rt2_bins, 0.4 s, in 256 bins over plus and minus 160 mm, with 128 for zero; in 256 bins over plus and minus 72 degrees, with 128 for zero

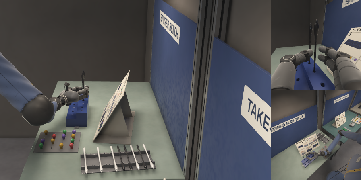R 716 73 159, 73 68 0, 68 -73 0, 14, tips 0 -19 176, 15 18 178, -15 18 178. Base. Camera 268 -1819 866, 36 87 -34, 93 -37 3

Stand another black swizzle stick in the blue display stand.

0 106 94 129 115 123 129 242 128 131 128 128 126 128 128 126 128 128 128 128
